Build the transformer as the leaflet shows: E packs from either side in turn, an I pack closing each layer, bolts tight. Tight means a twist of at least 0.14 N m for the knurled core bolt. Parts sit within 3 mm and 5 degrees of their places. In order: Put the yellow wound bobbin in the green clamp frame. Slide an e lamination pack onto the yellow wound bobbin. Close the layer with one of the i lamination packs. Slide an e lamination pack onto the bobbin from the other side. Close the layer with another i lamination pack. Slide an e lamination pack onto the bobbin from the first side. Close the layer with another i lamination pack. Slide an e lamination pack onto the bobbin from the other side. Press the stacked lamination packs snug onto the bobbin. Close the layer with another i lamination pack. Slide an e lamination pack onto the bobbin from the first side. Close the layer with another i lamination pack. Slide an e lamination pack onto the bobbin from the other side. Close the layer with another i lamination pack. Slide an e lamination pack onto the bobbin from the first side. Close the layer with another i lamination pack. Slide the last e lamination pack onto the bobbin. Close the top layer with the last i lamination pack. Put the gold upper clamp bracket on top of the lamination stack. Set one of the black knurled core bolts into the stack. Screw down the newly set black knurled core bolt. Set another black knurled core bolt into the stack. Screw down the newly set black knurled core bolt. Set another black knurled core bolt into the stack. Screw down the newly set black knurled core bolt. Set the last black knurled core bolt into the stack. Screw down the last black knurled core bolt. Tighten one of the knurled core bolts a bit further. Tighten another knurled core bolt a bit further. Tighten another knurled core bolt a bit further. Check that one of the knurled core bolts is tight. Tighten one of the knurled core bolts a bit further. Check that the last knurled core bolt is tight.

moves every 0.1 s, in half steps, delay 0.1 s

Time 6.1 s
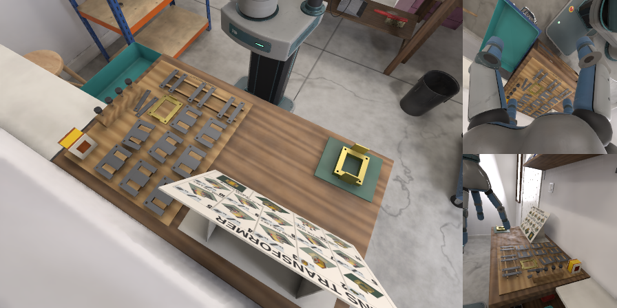C565 R444574430500600499581500441160t500407658i593500658m500593658r407500658e494517476

B529501529
B513500512
R501498507
hold
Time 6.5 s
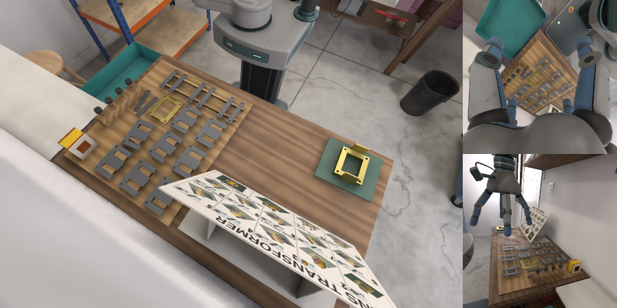C565 R441574410500600500586500449160t500407658i593500658m500593658r407500658e486517461

hold
hold
hold
hold
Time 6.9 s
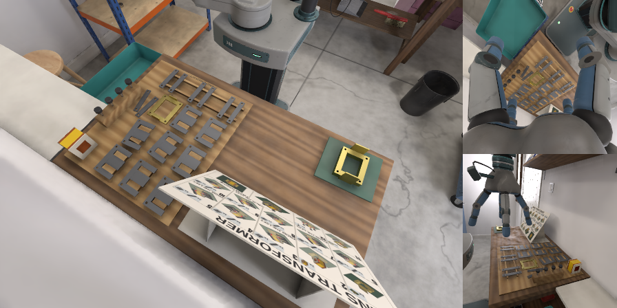C565 R441574412500600500586500449160t500407658i593500658m500593658r407500658e486517462

hold
R495498491500504500500t500506500i494500500m500494500r506500500
R489496480500510500500t500512500i488500500m500488500r512500500
R483502473500514500500t500511500e499502480
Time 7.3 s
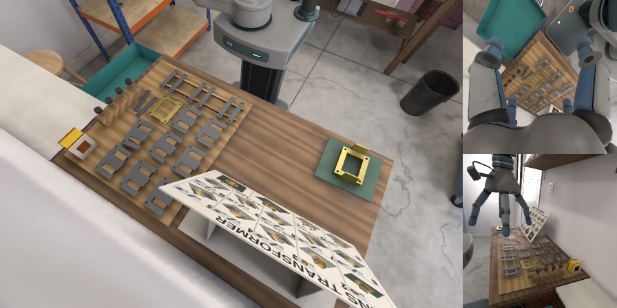C565 R440574411500600500585500448160t500408658i592500658m500592658r408500658e486517461

R480510470500518500500t500511499i489500499m500489499r511500499e526508459
R484514467500518500500t500511500i489500500m500489500r511500500e541512439
R485510466500518500500t500511500i489500500m500489500r511500500e537508429
R478520454501528502500t500512500i488500500m500488500r512500500e512500426
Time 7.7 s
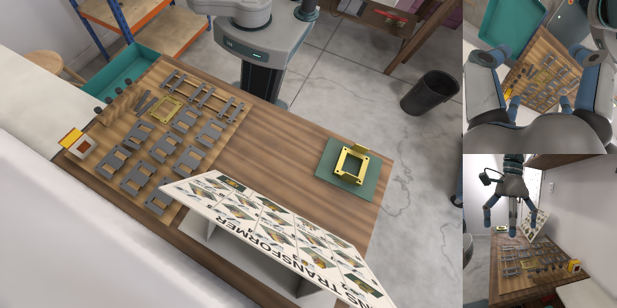C565 R436577405501600500578499438134t500424657i577500658m500577658r423500658e488518453

R463542432500540503500t500511500i489500500m500489500r511500500
R452564415500546503500t500512500i489500500m500489500r511500500
R448572413501550502500t500512500i489500500m500489500r511500500
R448568413501550502500t500512500i489500500m500489500r511500500
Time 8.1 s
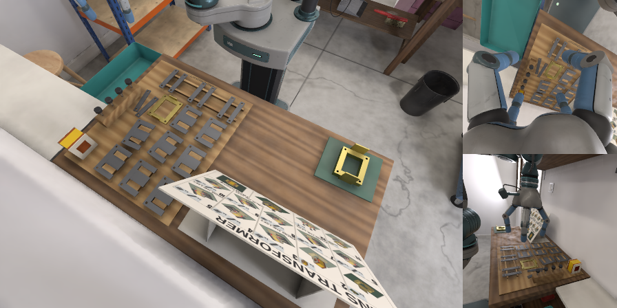C565 R429585391501600500559499419107t500438658i564500658m500564658r436500658e485517436

R447566409500550503500t500512500i488500500m500488500r512500500
R446564408498548504500t500505500i488500500m500488500r512500500
R444560409498548504500t500504500i495500500m500495500r505500500
R444556406498548501500t500501500
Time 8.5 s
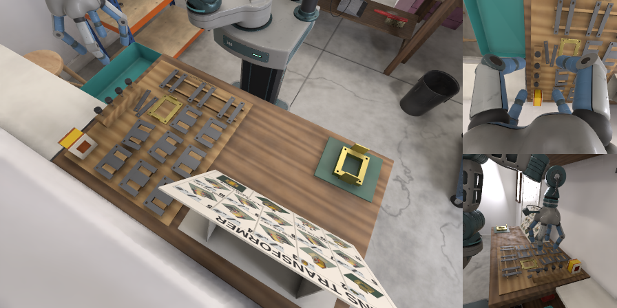C565 R416601370501600501521501402078t500452658i549500658m500549658r451500658e467520413

R443554404498550501500t500508498i492500498m500492498r508500498
R442552403500550503500t500502499i497500499m500497499r503500499
R441548401498548504500t500499500i498500500m500498500r502500500
R442546403497546503500t500497501
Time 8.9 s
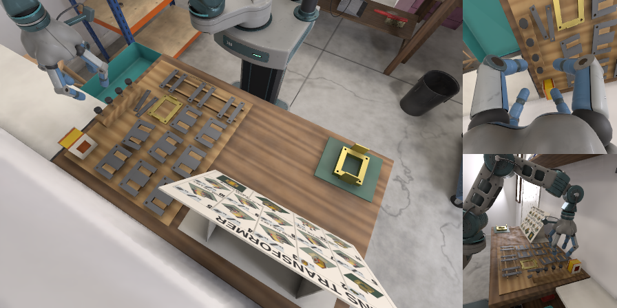C565 R404612349501600501485501401069t500456657i545500657m500545657r455500657e454531393

R444546406498546501500
R453548420500540503500
R464550434498530504500
R475540456497520503500
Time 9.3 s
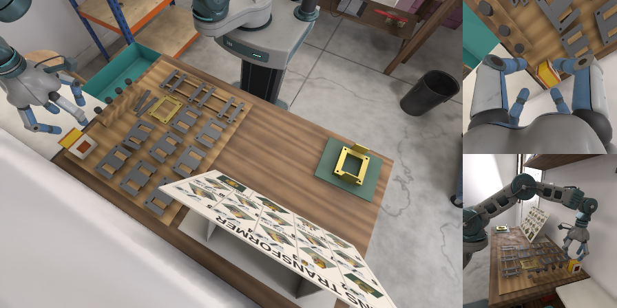C565 R394621333501600501458502409073t500454657i546500657m500546657r454500657e446546380

R485528476498512501500
R491516489
hold
R499500498498500501500
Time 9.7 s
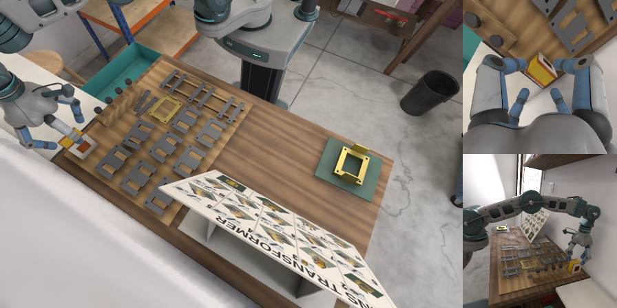C565 R390628326501600501448501414073t500454657i546500657m500546657r454500657e443557375

R500500500
hold
hold
R499500498
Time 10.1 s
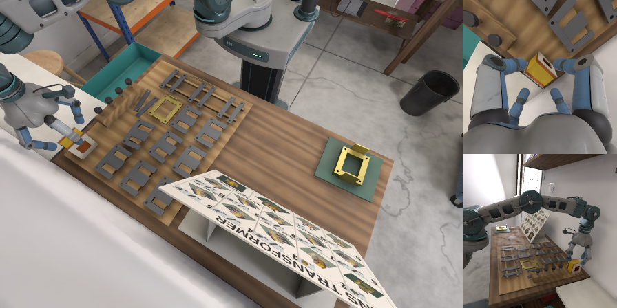C565 R390628326500600500448500414073t500454657i546500657m500546657r454500657e443557375

R499500496
hold
hold
hold
hold
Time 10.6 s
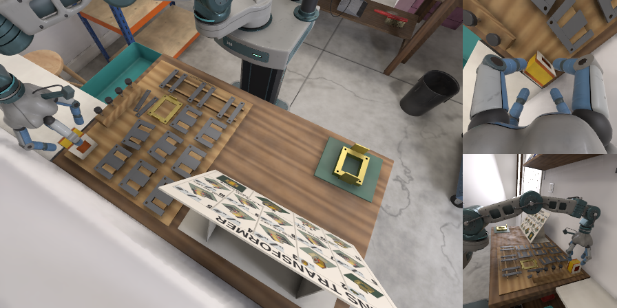C565 R390628326500600500448500414073t500454657i546500657m500546657r454500657e443558375

R500500500500502500500
hold
hold
hold
R500500500500498500500
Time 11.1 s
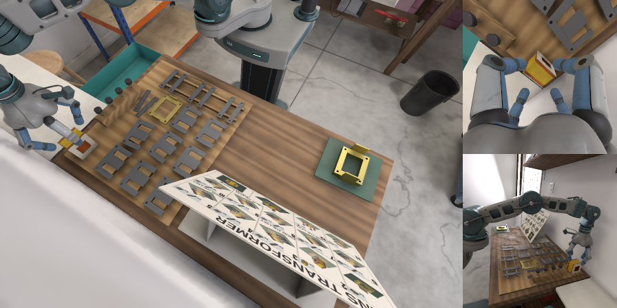C565 R390628326500600500448500415073t500454657i546500657m500546657r454500657e443558375

hold
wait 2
R498500501
hold
hold
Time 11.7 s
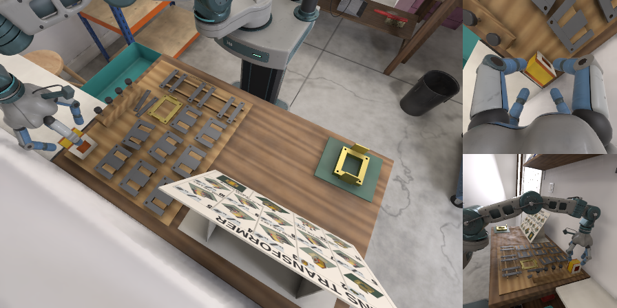C565 R390628326500600500448500414073t500454657i546500657m500546657r454500657e443558375

hold
R503506503498500501500
R505514506497500503500
R507520505497502503500
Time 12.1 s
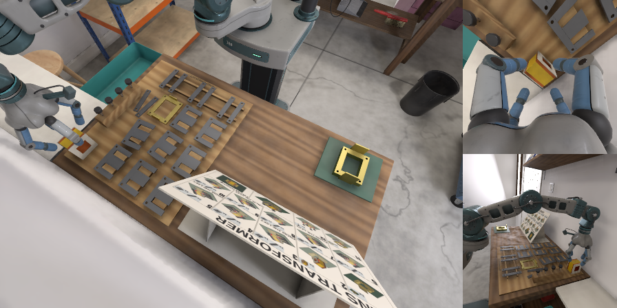C565 R390629326500600500448499414073t500454657i546500657m500546657r454500657e443557375

R504526502
R500526500498500501500
R498518501
R500508503
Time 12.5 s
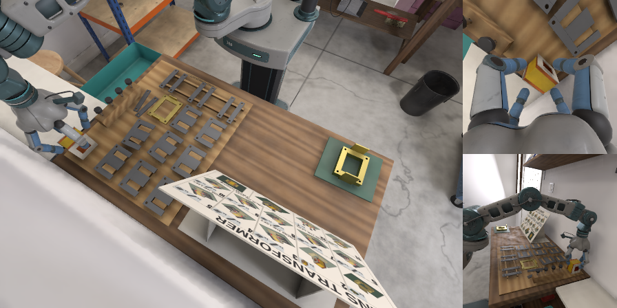C565 R391634326498600498448497415073t500454657i546500657m500546657r454500657e444554376

hold
hold
hold
Rt500512500i488500500m500488500r512500500
R499500498
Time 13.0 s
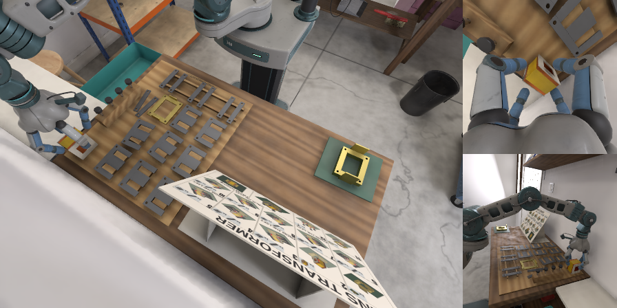C565 R391635327498600498448497415072t500454657i546500657m500546657r454500657e444554376

Rt500512500i488500500m500488500r512500500
Rt500511500i488500500m500503500r512500500
Rt500505498i494500498m500492497r506500498
Rt500509495i489500494m500482493r511500494
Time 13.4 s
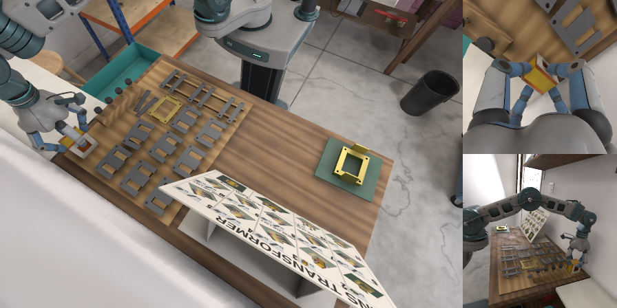C565 R391634327498600498448497415054t500467659i531500658m500540658r468500658e444554376

Rt500511494i483500491m500472489r517500491
Ri484500493m500474491
R502498499m500475491r515501494
R500498497i485501494m500477492r515501494
Ri485501494r515501494
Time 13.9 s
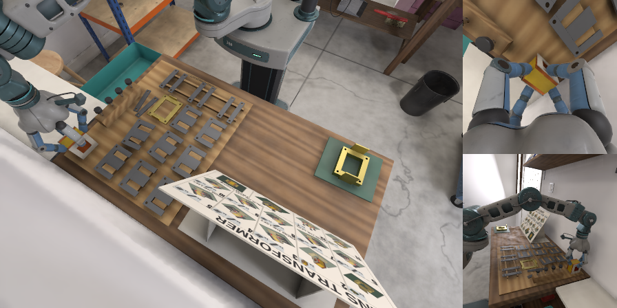C565 R391635327498600498448497415052t500467657i530500656m500538657r469500656e443554376

R499498498i486501494r515501494
hold
R499498498
Ri486501494r515501494
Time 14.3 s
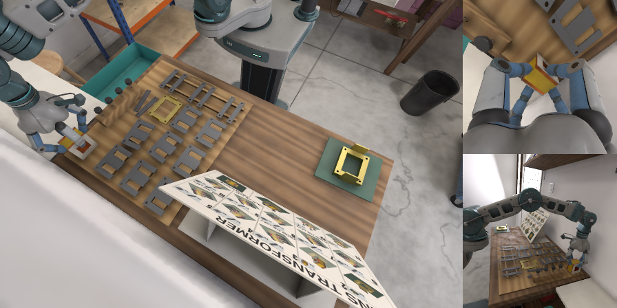C565 R391635326498600498448497415052t500467657i530500656m500538657r469500656e443555376

Ri486501494r515501494
Ri486501494r515501494
Ri486502494r515502494
Ri486502494r515502494
Ri486502494r515502494
Ri486502494r515502494
R500496500i486502494r515502494
Ri486502494r515502494
Ri486502494m500476491r515502494
R501496502i486502494r515502494
Ri486503494r515503494
Ri486503494r515503494
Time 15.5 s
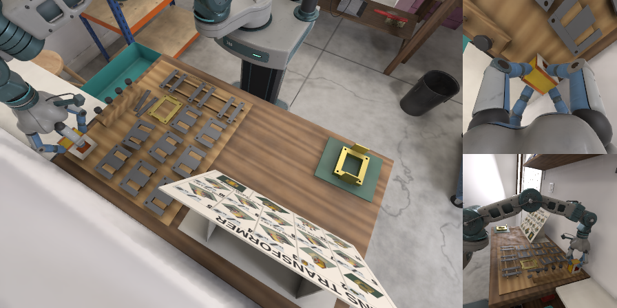C565 R390635326498600498448497415052t500467657i530500656m500538657r469500656e443555376

R500490500i486503494r515503494
R501480502i486503494r515503494
R510464502i486503494r515503494
R524448501i486503494r515503494
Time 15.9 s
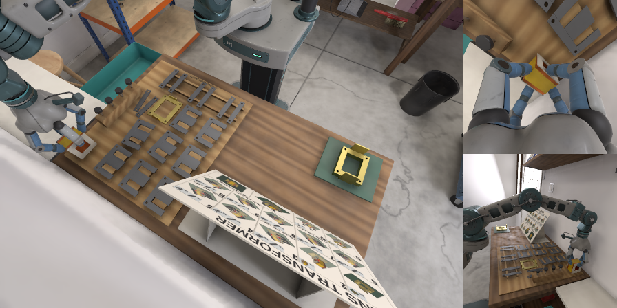C565 R390633326498600498448497415052t500467657i530500656m500538657r469500656e444554376

R557444500i486503494r515503494
R588450501i486503494r514503494
R610458499i486504494r514504494
R618466497502498499500i486504495r514504494
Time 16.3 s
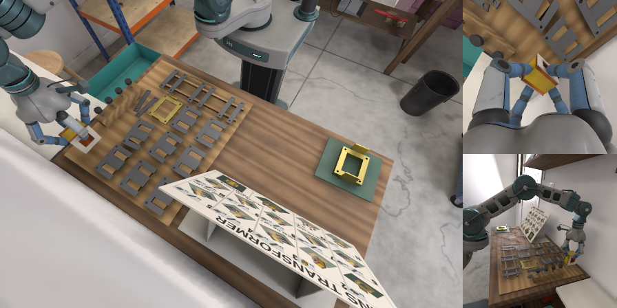C565 R402623326498600498448497415052t500467656i530500656m500538657r469500656e452542379

R620476493i486504495r514504494
R622482489i486504494r514504494
R624486487i486504494r514504494
R623488490i486504494r514504494
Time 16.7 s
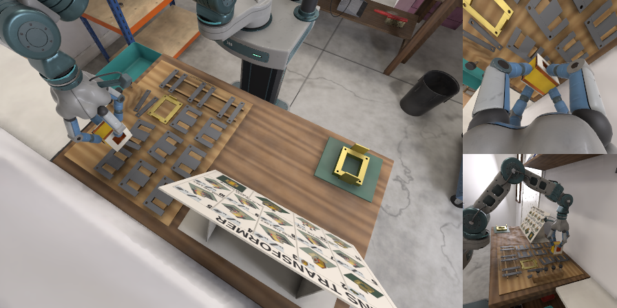C565 R427618325498600498449497414052t500467656i530500656m500538657r469500656e468529382

R622490491500498497500i486504494r514504494
R621490490i486504494r514504494e554480516
R623488490i486504494r514504494
R623488490i486504494r514504494
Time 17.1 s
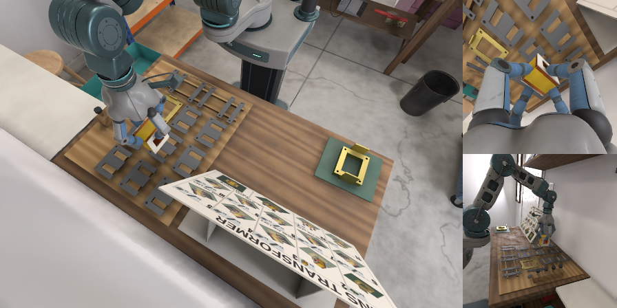C565 R454616322498600498449497414052t500467656i530500656m500538657r469500656e482523385

R623490490500498500500i486504494r514504494
R622490491i486504494r514504494
R622492491i486504494r514504494
R623494490i486504494r514504494
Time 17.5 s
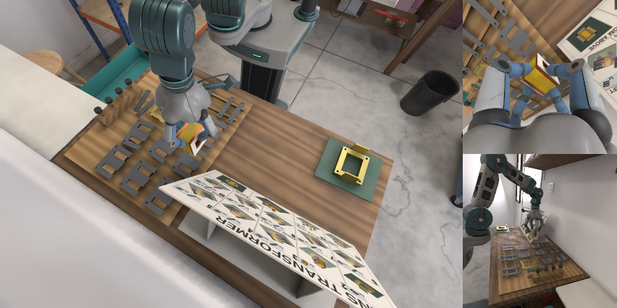C565 R481615320498600497450497413052t500467656i530500656m500538657r469500656e495520387

R623494490i486504494r514504494
R623494490i486505494r514505494
R622494491499498498500i486505494r514505494
R623492490i486505495r514505495
